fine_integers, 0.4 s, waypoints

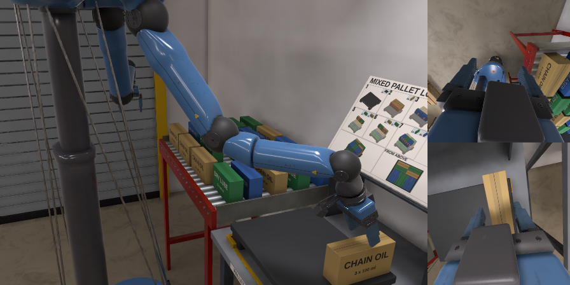R 488 -663 143, 42 -5 -91, -13 -99 -1, 66. L 252 658 184, 0 0 -100, 94 -34 0, 94. Base. Camera -244 -1205 687, 44 83 -34, 88 -47 1
48827,-66335,14258,30402,-1963,6784,6584,25151,65824,18393,-25710,-18022,15,9400,0,0,0

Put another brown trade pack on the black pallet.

48835,-66333,14849,30419,-1961,6776,6584,25156,65835,18388,-25711,-18022,16,9400,-7,13,1
